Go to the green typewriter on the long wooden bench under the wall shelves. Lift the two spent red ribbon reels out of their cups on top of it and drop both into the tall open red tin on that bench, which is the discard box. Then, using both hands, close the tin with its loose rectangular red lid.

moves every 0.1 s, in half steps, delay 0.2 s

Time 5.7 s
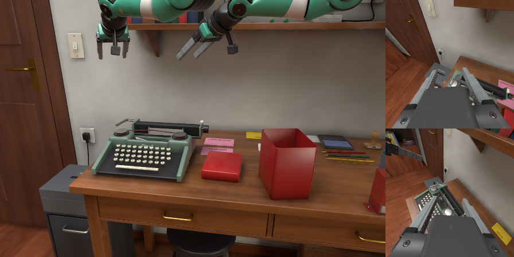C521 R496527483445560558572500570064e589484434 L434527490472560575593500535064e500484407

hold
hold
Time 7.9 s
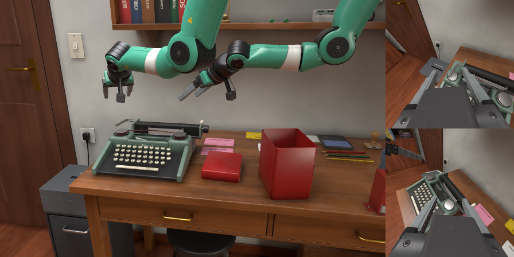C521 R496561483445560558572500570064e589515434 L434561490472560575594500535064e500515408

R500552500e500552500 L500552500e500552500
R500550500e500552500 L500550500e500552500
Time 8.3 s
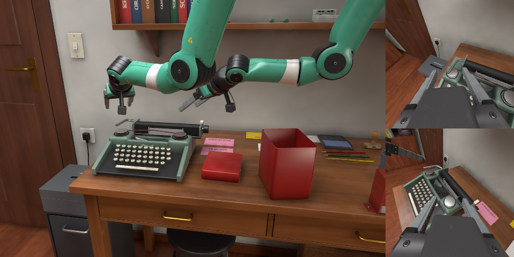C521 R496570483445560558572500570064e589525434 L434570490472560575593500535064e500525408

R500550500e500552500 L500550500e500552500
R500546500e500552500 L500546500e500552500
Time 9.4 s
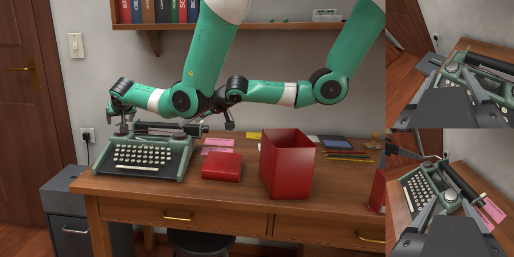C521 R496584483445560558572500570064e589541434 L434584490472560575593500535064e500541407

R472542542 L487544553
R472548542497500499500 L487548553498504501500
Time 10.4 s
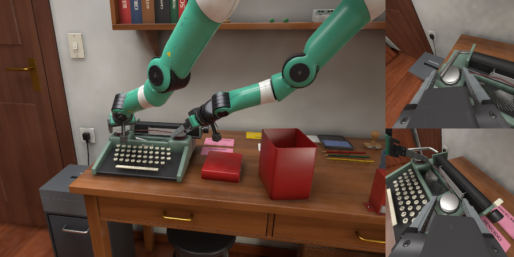C521 R487598495445560557572500569064e572532442 L430598505473560575594500533064e486530423

R500500500
hold
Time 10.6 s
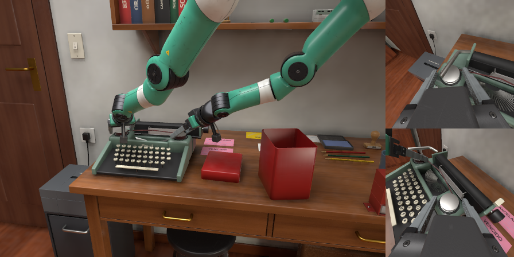C521 R487599495445561557572500569064e572531442 L430599505473560575594500534064e485529424

R500500500500500500460 L500500500500500500460
R500498500500500500460 L500500500500500500460
R500498500500500500460 L500498500500500500460
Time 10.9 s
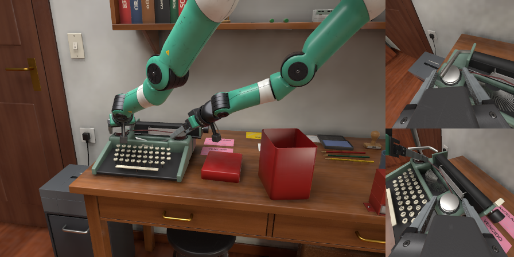C521 R487599495445561557572500569062e571531442 L430599505473560575594500534059e485529424

R500498500500500500460 L500498500500500500460
R500500500500500500490 L500498500500500500490
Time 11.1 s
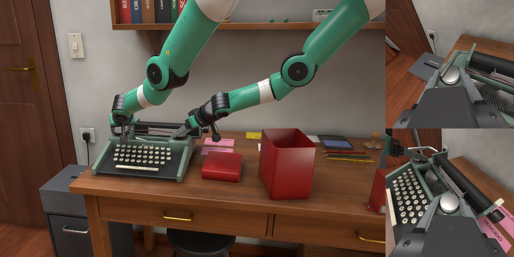C521 R487599495445561557572500569048e572531442 L430599505473560575594500534048e485529424

R500500500500500500490 L501500502500500500490
R500500500500500500490 L501500502500500500490
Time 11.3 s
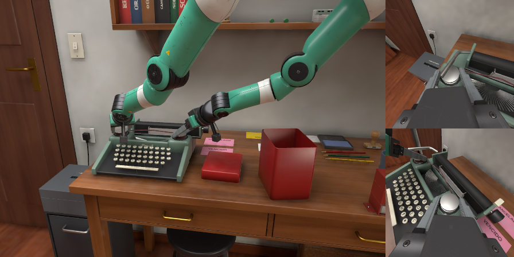C521 R487598495445561557572500569047e572531442 L430599505473561575594500534048e485529424

hold
hold
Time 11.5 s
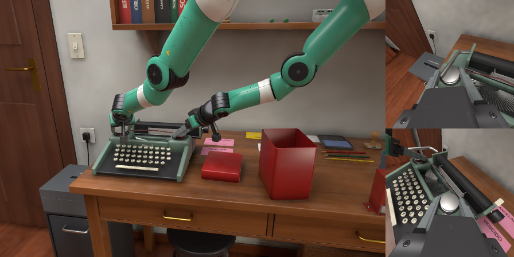C521 R487599495445561557572500569046e572531442 L430599505473561575594500534048e485529424

hold
R500490500 L500490500
R500484500 L500482500
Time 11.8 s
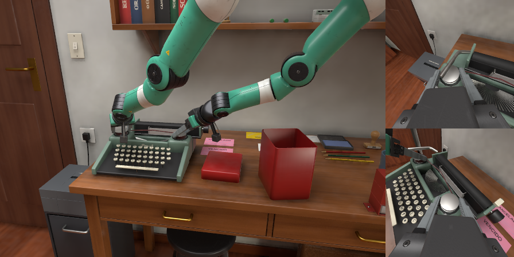C521 R487599495445561557572500569046e572531442 L430599505473561575594500534048e485529424

R500484500 L499484498
hold
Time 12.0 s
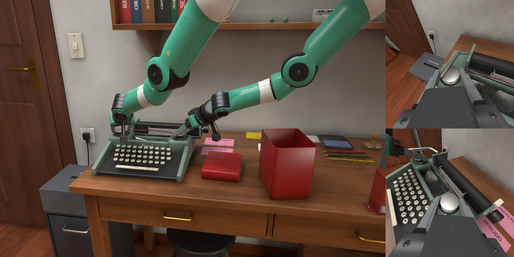C521 R487598495445561557572500569046e572531442 L430598505473561575594500533048e485529424

hold
hold
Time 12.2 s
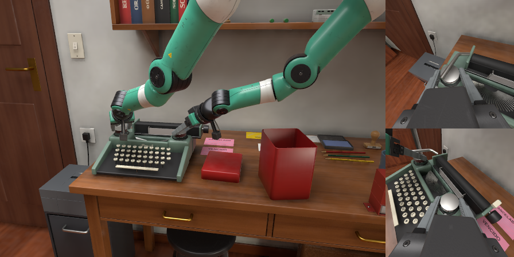C521 R487596495445561557572500569046e573532442 L430596505473561575594500534048e487530423

hold
R504496499 L501496497
R507490495 L503492490
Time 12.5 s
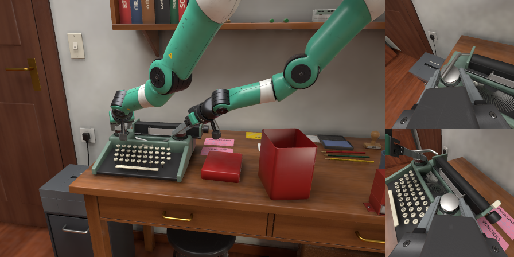C521 R487596495445561557572500569046e573532441 L430596505473561575594500534048e487531422

R516490484 L506490475
R526492472 L510492456
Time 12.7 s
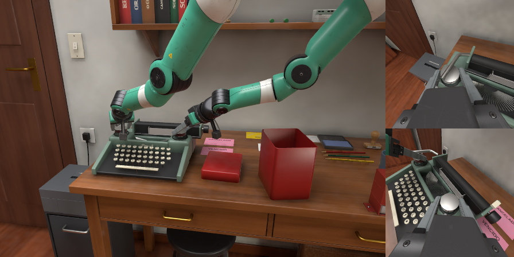C521 R488595495445561557572500569046e575533441 L430596505473561575594500534048e488531422

R542490456 L515492433
R553482447501498502500 L520488419502498499500
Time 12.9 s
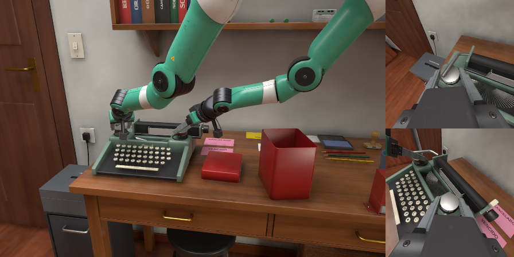C521 R489595492445561557572500569046e578535439 L431595501473561575594500534048e490534418

R557462452503490503500 L528468422504490501500
R557440463506482506500 L540446439507484502500
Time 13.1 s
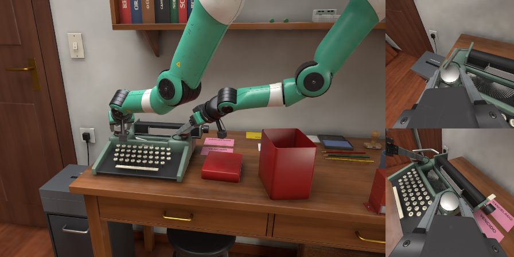C521 R493594489445561557572500570046e581537438 L432594496473561575594500534048e492536415

R555418474507476508500 L549420459508476504500
R553412481507474508500 L554406472510472505500
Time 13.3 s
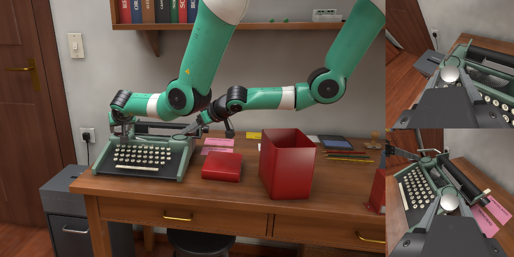C521 R498590484442560556570500572046e589541435 L434591489471560575593500537048e498540409

R541420485507478508500 L546412481510474505500
R532438489506482506500 L536430487510480503500
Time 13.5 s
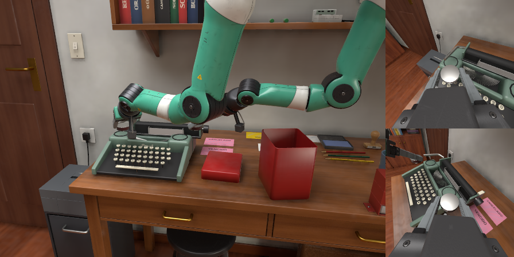C521 R503583482437557552564500577046e598543433 L439584485465558573590500543048e506543404

R517462494504490505500 L521460495
L510482499
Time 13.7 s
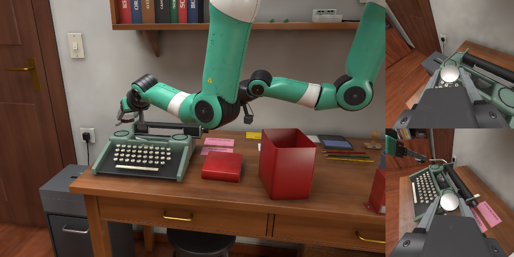C521 R507576481432555549558500581046e605545431 L443576484458555572586500551048e513545399

L503496501503500501500
hold
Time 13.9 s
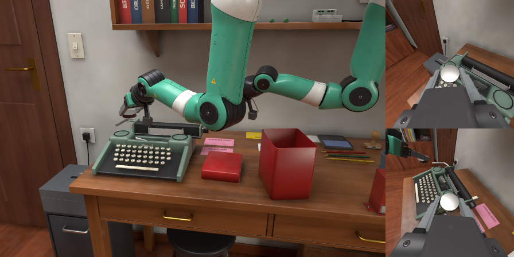C521 R508573480430554547556500583046e608545430 L445573483455554571585500553048e516545397

hold
hold
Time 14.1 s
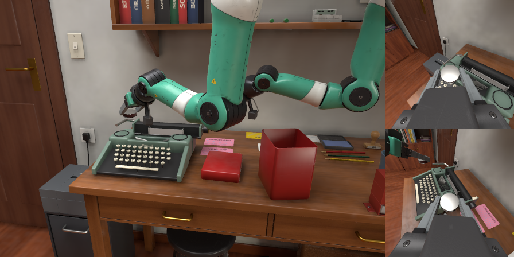C521 R508573480430553547556500583046e608545430 L445573483455553572585500553048e516545397

B500500501
B498498506
B494494516
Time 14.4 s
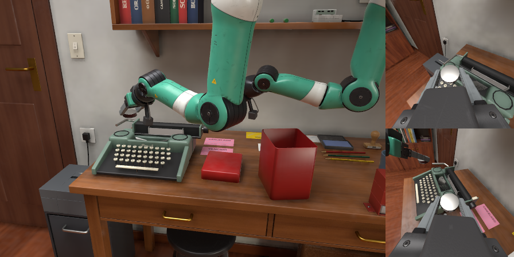C521 R508573480430553547556500583046e608545430 L445573483455553572585499553048e516545397

L502500499 B489490528
B484486539
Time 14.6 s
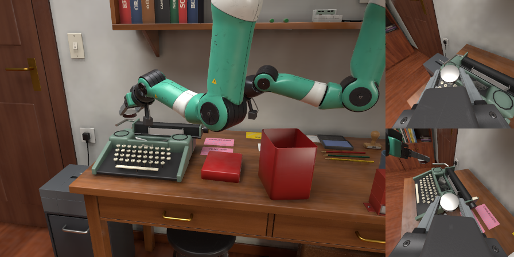C521 R508573480430553547555500583046e609545430 L445573482455553571584500554048e517545396

B480483549
B477479559
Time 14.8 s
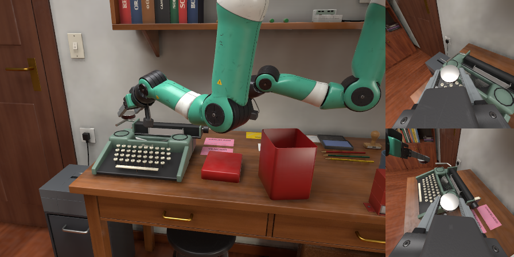C521 R508573475427553543551500586046e612545431 L445573474451553569582499558048e522545391

B474476567
B472474573
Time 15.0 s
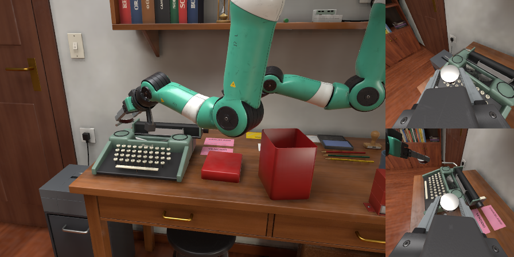C521 R508573470425553539546500589046e613545431 L445573465448553566578499562048e526545387

L500500500498498501500 B471473577
L500500500 B470471580
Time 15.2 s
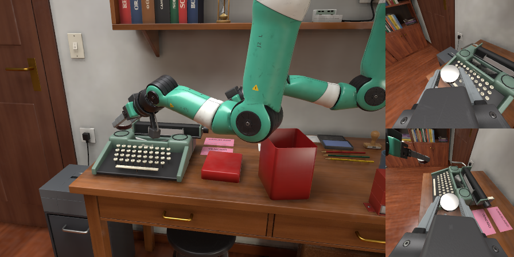C521 R509573460422553532538500593046e618545432 L447573450441553561572499569048e535545380

B470471581
B470471580
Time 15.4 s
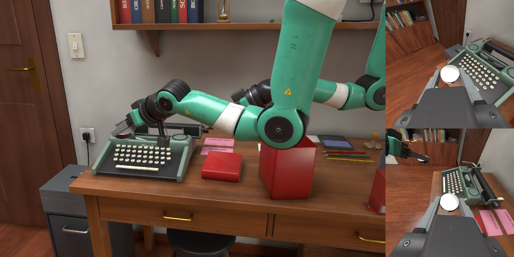C521 R511573449419553523527500596046e622545434 L451573432435553554564500577048e546545373

B471472577
B472474573
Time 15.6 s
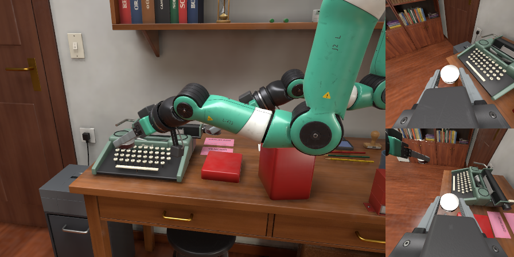C521 R517573436416554510512500599046e630545438 L459573410427554543551500586048e565545364

B475476567
B478479559
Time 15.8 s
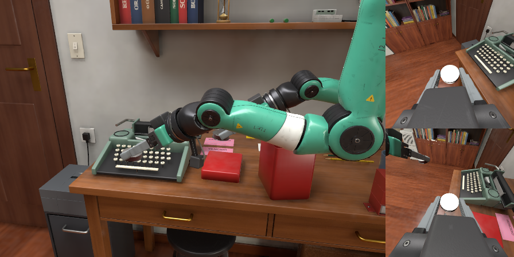C521 R522573426415553501501500600046e634545441 L468573394423554535541500591048e578545361

B481482550
B484486540
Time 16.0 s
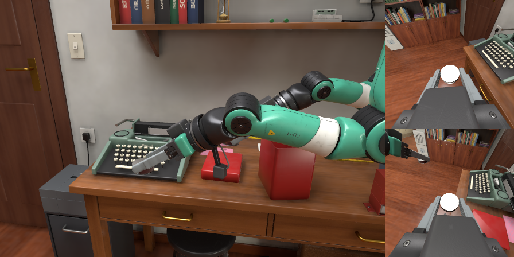C521 R527573419416553493491500600046e637545444 L476573381420554527532500595048e588545359

B488490529
B493495517
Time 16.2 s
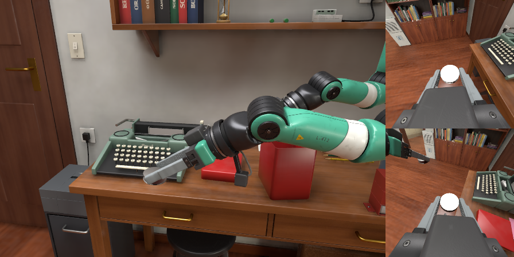C521 R530573415416553488486500599046e638545445 L481573374419554522527500596048e592545358

hold
hold
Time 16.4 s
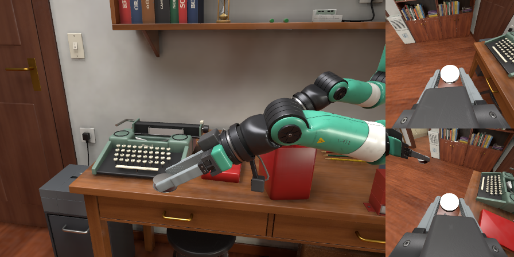C521 R533573411417553484481500598046e639545447 L487573369418554519522500598048e598545358

hold
hold
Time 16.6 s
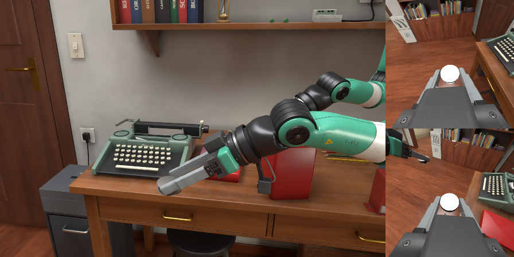C521 R534573410417553483480500598046e640545447 L488573367417554517521500598048e599545358

hold
R506500506 L510500511500504500500
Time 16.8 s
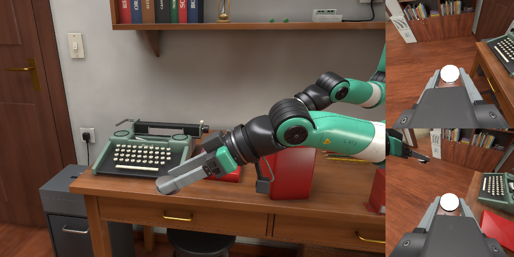C521 R533573410417553483480500598046e639545447 L487573367417554518521500598048e599545358

R514500514499502498500 L522500526500508500500
R528500526501504497500 L543500550499514498500
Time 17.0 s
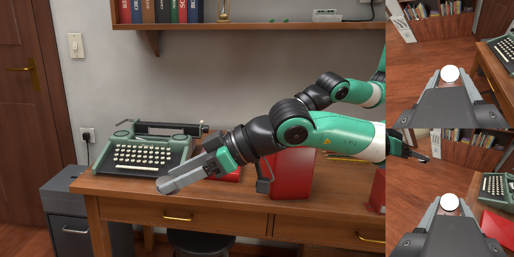C521 R533573410417553483480500598046e639545447 L487573367417554518521500598048e599545358

R539500537501508497500 L561500572499522498500
R551500548501510497500 L580500593499530498500
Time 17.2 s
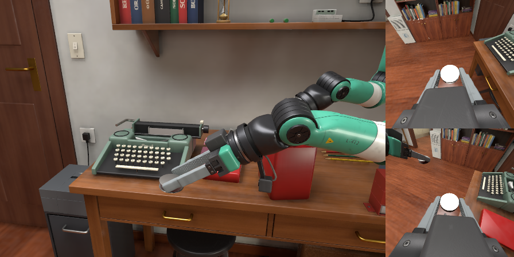C521 R535573412417554483481500598046e641545447 L490573370418554520524500597048e600545358

R561500557501510496500 L594502609499534498500
R564500560499510496500 L601500617499536498500
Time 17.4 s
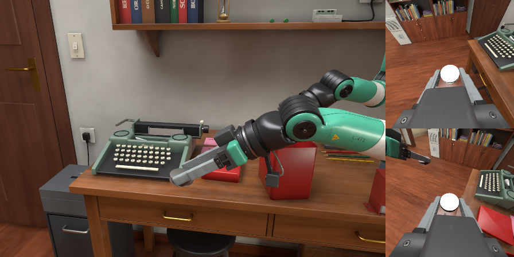C521 R539573415417555486483500599046e644545449 L495573377420555525530501595048e604545358

R564500562499510496500 L604500620499538498500
R564500562501512497500 L604500620499540498500
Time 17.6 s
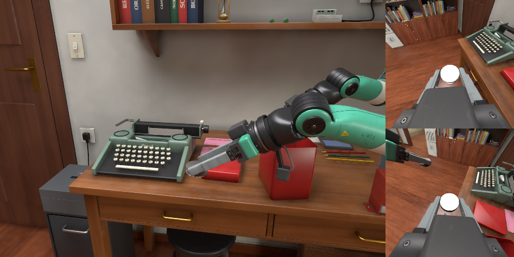C521 R544573420418556488486500599046e649545451 L504573386423555532539501592048e610545357

R564500562501512497500 L604500620501540496500
R566500561502512495500 L606500619501538496500
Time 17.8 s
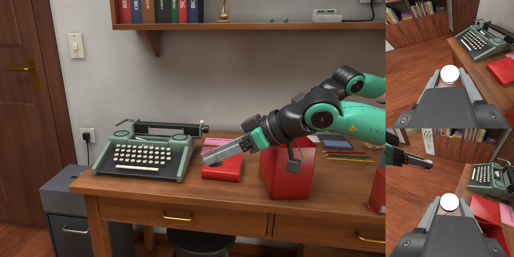C521 R550573426418557490489501599046e655544454 L513573397427556540549501587048e615544355

R564500560500510494500 L605500618501538496500
R558500556502510493500 L598500610499536498500
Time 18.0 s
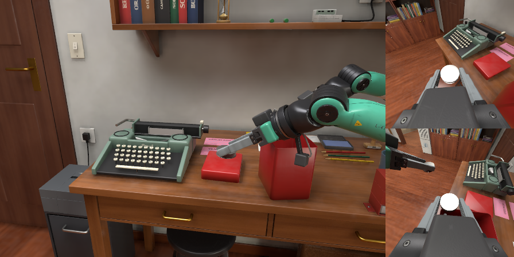C521 R557573433419558494493501600046e665542457 L524573410435557550561501579048e618544351

R552500550500510494500 L585500595499532498500
R539500537502508495500 L564500573499524498500
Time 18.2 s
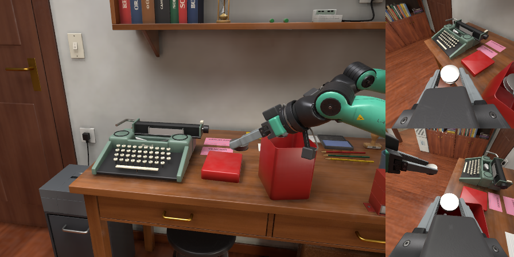C521 R562573437419559496495501600046e668541457 L531573417439557555568501574048e618543349

R526500525 L545500550501516497500
R514502514 L525500527
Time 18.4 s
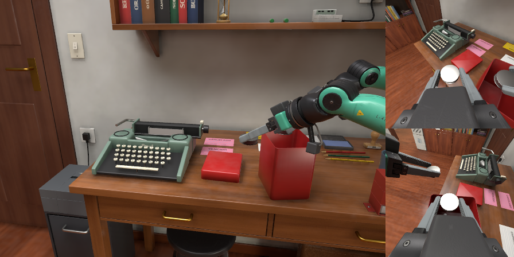C521 R567573442421561499499501600046e675538457 L540573427446558561575501566048e616543347

R505500507500502500500
R501500502 L501500504500502500500
